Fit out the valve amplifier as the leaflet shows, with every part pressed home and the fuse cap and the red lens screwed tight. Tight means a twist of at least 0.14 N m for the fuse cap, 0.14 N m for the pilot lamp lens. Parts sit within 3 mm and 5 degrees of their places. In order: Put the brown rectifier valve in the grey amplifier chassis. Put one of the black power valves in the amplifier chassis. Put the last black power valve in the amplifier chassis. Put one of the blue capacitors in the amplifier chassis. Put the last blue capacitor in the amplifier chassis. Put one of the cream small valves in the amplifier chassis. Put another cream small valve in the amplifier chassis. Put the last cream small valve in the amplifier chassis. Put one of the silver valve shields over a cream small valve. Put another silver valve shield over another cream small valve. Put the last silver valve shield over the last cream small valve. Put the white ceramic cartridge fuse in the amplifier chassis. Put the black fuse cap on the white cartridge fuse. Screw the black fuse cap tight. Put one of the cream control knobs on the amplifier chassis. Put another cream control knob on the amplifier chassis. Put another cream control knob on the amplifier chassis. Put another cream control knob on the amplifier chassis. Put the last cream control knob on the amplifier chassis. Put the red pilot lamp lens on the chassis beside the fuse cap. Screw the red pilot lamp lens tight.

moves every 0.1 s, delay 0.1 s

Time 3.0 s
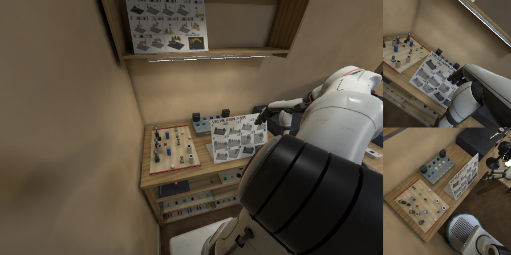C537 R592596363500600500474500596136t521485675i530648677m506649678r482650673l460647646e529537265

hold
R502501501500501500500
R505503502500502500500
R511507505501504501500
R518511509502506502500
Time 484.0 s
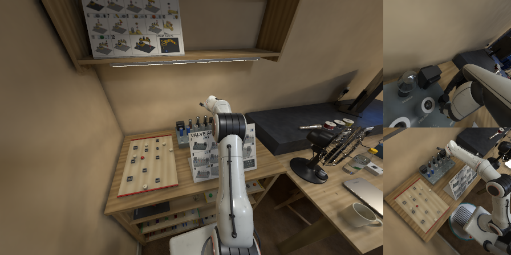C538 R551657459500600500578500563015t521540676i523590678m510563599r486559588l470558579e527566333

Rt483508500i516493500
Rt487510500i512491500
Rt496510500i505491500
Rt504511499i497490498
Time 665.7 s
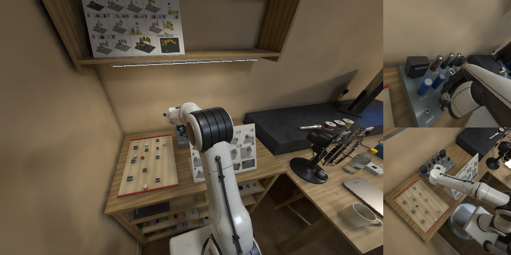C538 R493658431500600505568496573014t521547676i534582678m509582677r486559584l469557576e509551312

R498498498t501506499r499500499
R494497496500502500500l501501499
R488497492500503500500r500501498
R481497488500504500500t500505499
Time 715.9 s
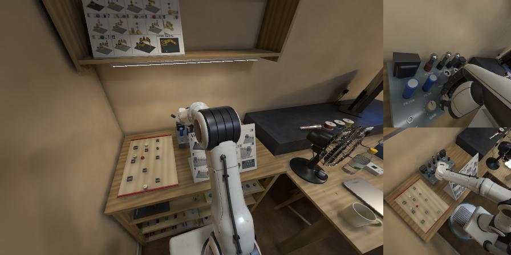C538 R504660434500600504563497578014t521548676i535581678m509584678r486561579l469559572e514550313

R500501499
R500502499
R500503499
R500503499
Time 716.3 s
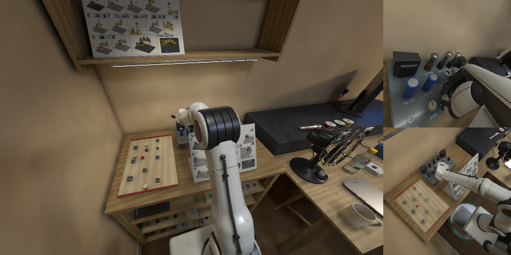C538 R504661434500600504563496578013t521548676i535581678m509584678r486561579l469559572e514551313

R500503499
hold
hold
R500501499
R500500499
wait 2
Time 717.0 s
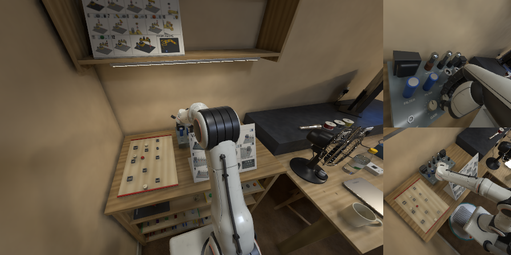C538 R504662434500600504563496578013t521548676i535581678m509584678r486561579l469559572e514551314

hold
hold
R500500499
Rt503531488m499482491
hold
hold
R500499499
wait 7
R500498499
hold
hold
hold
hold
hold
Rt502516495i498492497m499491496
R500498499500501500500t500501500i500499500m500499500
R500498499500503500500t500499500i500501500m500501500
R500497499500504500500t500499500i500502500m500501500
R500496499500504500500t500499499m500501499
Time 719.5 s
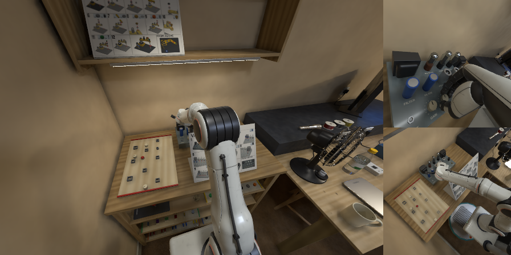C538 R504661433500600504564496576017t521546677i535582678m509585679r486561579l469559572e513551314

R500494499500505500500
R500493499500504500500i500500499
R500492499500503500500
R501491499t500501500i500501500m500501500r500500501l500500501
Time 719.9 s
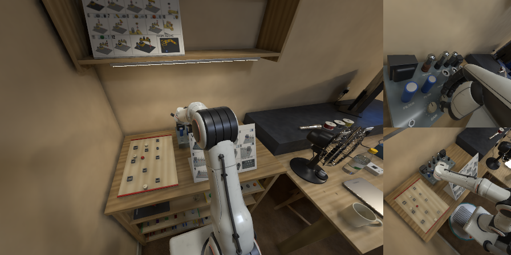C538 R503660434500600504569496572019t521545676i535584678m509587678r486561579l469559572e511551315

R501491499t500501501i499503501r500500504l500499502
R501494499r500498505l501497507
Rr500497509l501498505
Rr500499506l501498507
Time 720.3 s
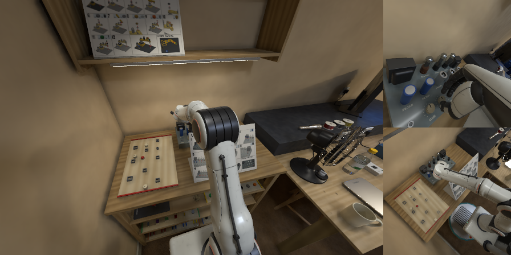C538 R504656433501600504570496571020t521546676i534586678m509587678r486561582l469559574e513551313

Rr500501505l501499506
R501498499t500498500i500503500m500502500r500500503l501499505
R500495498t500493500i500508500m500507500r500500503
R498491496r500499502
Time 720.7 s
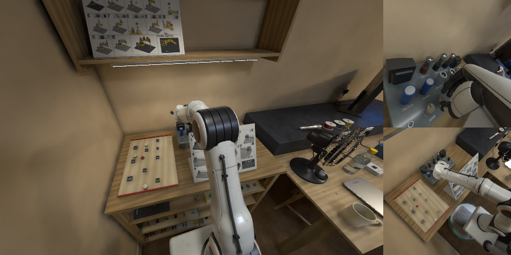C538 R504656433501600504570497571021t521545677i534587678m509588678r486559591l470556583e513551313

R491487492r500499502l500500501
R482486488
R471487485501501500500r500499501
R464490483
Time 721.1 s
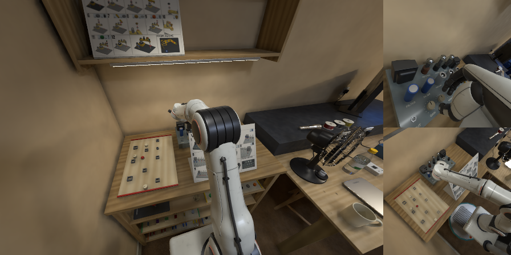C538 R500652430500600505570496571034t521539677i534594678m509594678r486558593l470555585e512549310

R461492484500501500500
R460494487
R459498491499501501500
R457500494
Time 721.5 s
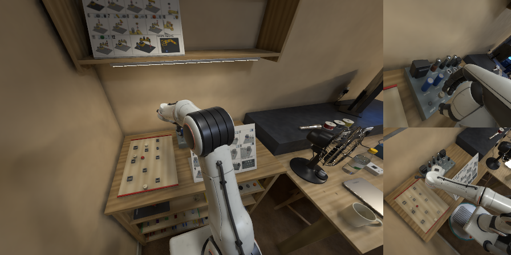C538 R484648424501600506571495570034t521539677i534594678m509594678r486557594l470555585e507548307

R456502496
R456503496500500500500
R457503496
R457503497500501501500
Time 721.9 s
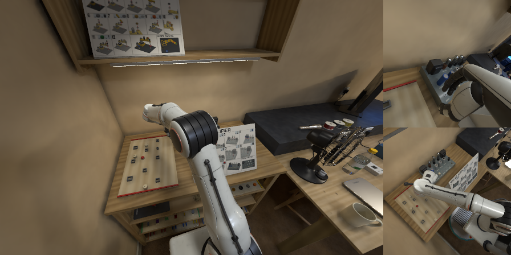C538 R467649422501600505572496569034t521539677i534594678m509594678r486557594l470555585e498553310

R457505498
R457508499
R458510500
R459511501
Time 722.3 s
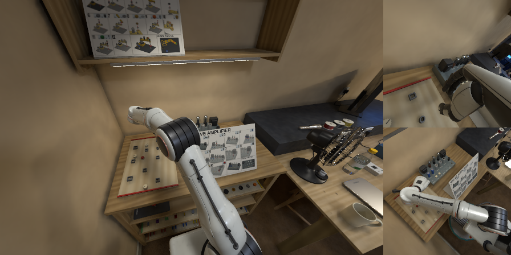C538 R448651422501600506573496568034t521539677i534594678m509594678r486557594l470555585e488561314

R459511501
R459511501
R458511501
R460512502
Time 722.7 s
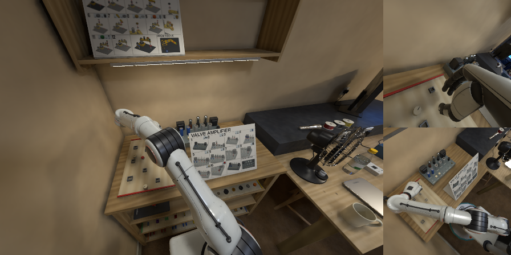C538 R427657422501600505573496568034t521539677i534594678m509594678r486557594l470555585e477575319

R468514501
R478515501
R489512501
R497510501
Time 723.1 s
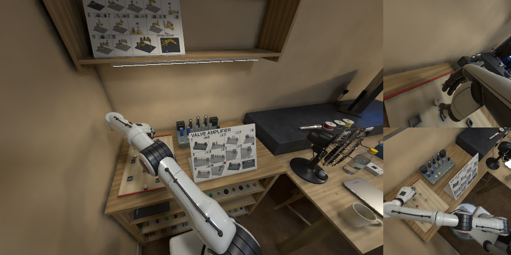C538 R412663423501600505573496568034t521539677i534594678m509594678r486557594l470555585e467592322

R501505500
hold
hold
hold
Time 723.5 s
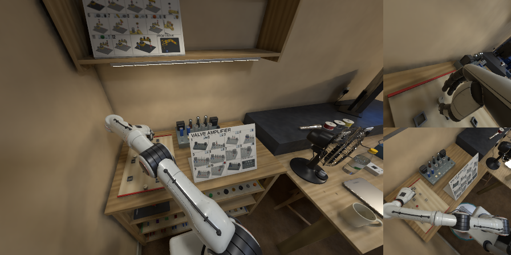C538 R411666423500600505573496568034t521539677i534594678m509594678r486557594l470555585e467594323

hold
R502500500
R502501500
R502504500499500500500
R502506500
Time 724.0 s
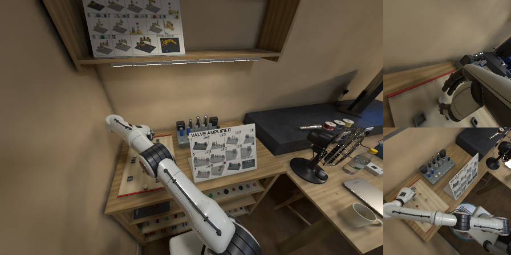C538 R411666423500600506573496568034t521539677i534594678m509594678r486557594l470555585e467594323

R502509500
R502509500
R502509500
R502507500
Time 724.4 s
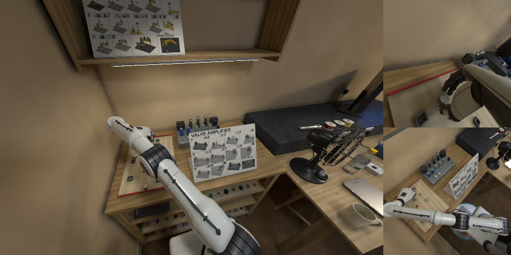C538 R412671424500600504573497568034t521539677i534594678m509594678r486557594l470555585e467596323

R501505499
R501503499
hold
hold
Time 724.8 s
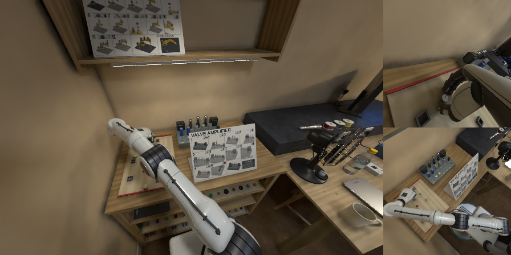C538 R412673424500600505573497568034t521539677i534594678m509594678r486557594l470555585e466597324

hold
Rt500505500i500495500m500495500
hold
Rt500505500i500495500m500495500
Rt500505500i500495500m500495500
Rt500505500i500495500m500495500
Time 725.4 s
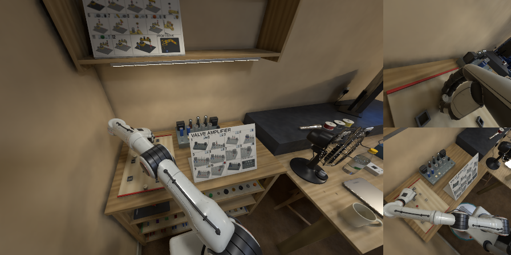C538 R412673424500600505573497568025t521543677i534590678m509590678r486557594l470555585e466597324

Rt500505500i500494500m500495500
Rt500500499i500494500m500499500
Rt500504499i499499499m500499499
Rt500507498i499499499m500498499r500500496l500501497
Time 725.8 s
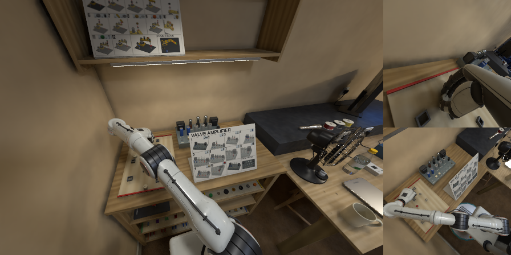C538 R412673424500600505573497568018t521546677i535584679m509585679r486557594l470555585e466597324

Rt501507499i499500499l501500496
Rt501505499r500500496l501501496
Rt500504499r500501496l501501496
Rl500501497
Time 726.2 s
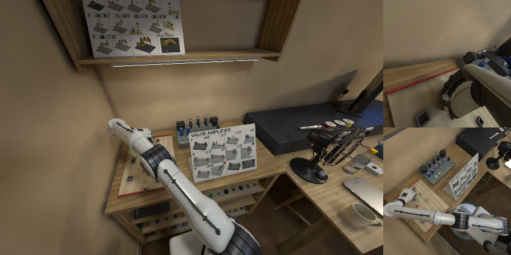C538 R412673424500600505573497568017t521547677i534586678m509586678r486557590l470556581e466597324

hold
hold
R502496500t501507498i499496499m500496498r499501498l500500499
R502493500500499500500t501508498r499501496l500501497
